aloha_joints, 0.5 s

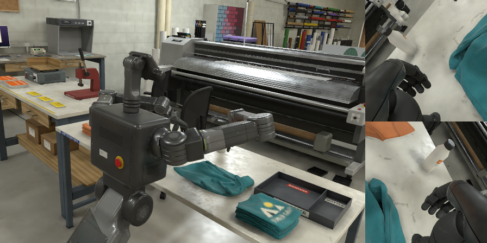R joints 107 34 -110 90 90 -43 19, 561 -90 156, 1 0 -100, 77 64 0, 42, tips 15 18 124, 21 75 125, 4 76 125, -12 75 122, -27 78 109. L joints 90 53 -87 120 60 -67 52, 461 151 147, 0 0 -100, -94 34 0, 42, tips 15 -18 124, 21 -75 125, 4 -75 125, -13 -76 121, -27 -78 109. Torso joints 283. Base. Camera -746 -923 778, 71 63 -31, 67 -74 6
[1.568, 0.929, -1.517, 2.100, 1.053, -1.172, 0.916, 0.44, 0.015, -0.018, 0.124, 0.021, -0.075, 0.125, 0.004, -0.075, 0.125, -0.013, -0.076, 0.121, -0.027, -0.078, 0.109, 1.871, 0.591, -1.920, 1.572, 1.575, -0.749, 0.330, 0.44, 0.015, 0.018, 0.124, 0.021, 0.075, 0.125, 0.004, 0.076, 0.125, -0.012, 0.075, 0.122, -0.027, 0.078, 0.109, 0.283, 0.000, 0.000, 0.000]

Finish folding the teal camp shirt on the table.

[1.570, 0.931, -1.515, 2.111, 1.051, -1.179, 0.925, 0.45, 0.015, -0.018, 0.124, 0.021, -0.075, 0.125, 0.004, -0.076, 0.125, -0.013, -0.076, 0.121, -0.027, -0.078, 0.109, 1.876, 0.598, -1.921, 1.587, 1.571, -0.748, 0.338, 0.44, 0.015, 0.018, 0.124, 0.021, 0.075, 0.125, 0.004, 0.075, 0.125, -0.013, 0.075, 0.122, -0.028, 0.077, 0.110, 0.283, 0.027, 0.017, -0.002]
